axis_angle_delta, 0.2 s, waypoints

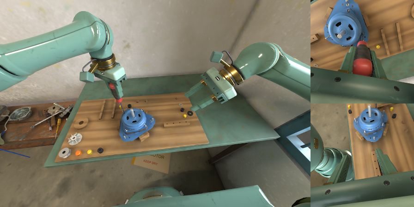R 401 -167 247, -1 71 -71, 100 1 -1, 58. L 491 115 232, 1 0 -100, 58 81 1, 29. Base. Camera 161 -9 526, 65 -7 -75, -11 -99 0

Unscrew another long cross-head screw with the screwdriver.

right position: 0.0 0.0 0.0; rotation: -0.59 -0.58 -0.57 0.1
left position: 0.0 0.0 -0.1; rotation: -0.01 0.00 1.00 28.0; gripper: 0.0
base: 0.0 0.0 0.0
